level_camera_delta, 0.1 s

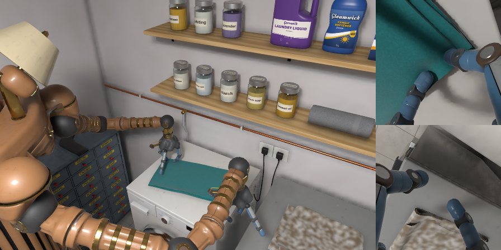R 175 1017 815, 0 100 0, 75 0 66, 44, tips 0 -32 179, 146 0 158, 0 31 179, -144 0 159. L -148 1132 1344, 0 100 0, -94 0 33, 29, tips 0 24 179, 146 0 157, 0 -24 179, -146 0 157. Camera 2014, -2 55 84, 100 3 0

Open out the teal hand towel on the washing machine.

R500500500500500500501t500500500i500500500m500500500r498500499 L501498500501500501503t500502501i500500499m501499501r500500499
